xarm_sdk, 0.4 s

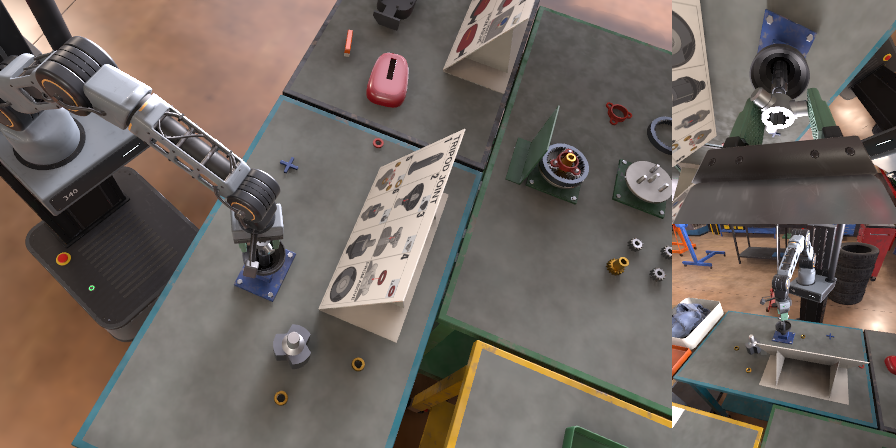R 611 137 175, 0 0 -100, -64 -76 0, 54. Base. Camera 951 -135 1150, -23 38 -90, 74 66 9
arm.set_servo_cartesian([611.2, 137.5, 174.6, -179.9, -0.1, -40.1])
arm.set_gripper_position(485)
base.move(0.0, 0.0, 0.0)

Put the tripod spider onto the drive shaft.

arm.set_servo_cartesian([610.3, 138.2, 164.6, -179.9, -0.2, -40.1])
arm.set_gripper_position(396)
